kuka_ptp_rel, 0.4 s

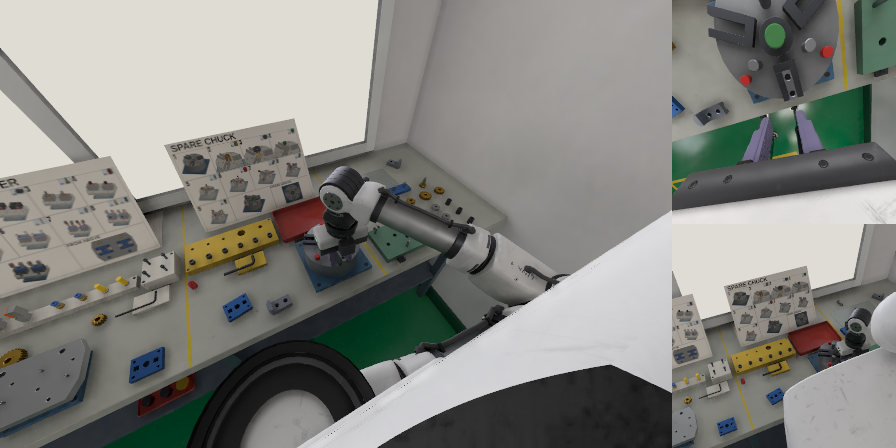R joints 101 88 -80 137 96 -98 41, 514 -178 988, 0 0 -100, -8 -100 0, 34. Torso joints 681. Base. Head -26 49. Camera 240 -34 1470, 60 -29 -75, -44 -90 0

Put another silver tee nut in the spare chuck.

PTP_REL {A1 -4.19, A2 3.92, A3 2.84, A4 -3.70, A5 4.19, A6 0.18, A7 11.35}
GRIP(28.3)
SET_torso({t1 -4.1})
